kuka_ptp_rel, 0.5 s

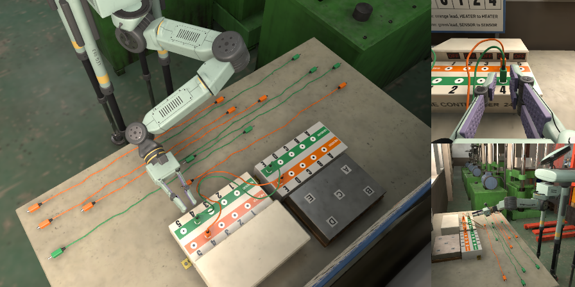R joints -29 104 109 128 -13 -91 66, 788 -191 100, 98 0 -21, 0 -100 0, 21. Torso joints 620. Base. Camera 1114 -344 1009, -41 32 -86, 60 80 1

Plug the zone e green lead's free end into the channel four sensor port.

PTP_REL {A1 -0.32, A2 0.96, A3 -1.79, A4 2.88, A5 -1.72, A6 -2.42, A7 0.19}
SET_torso({t1 1.3})
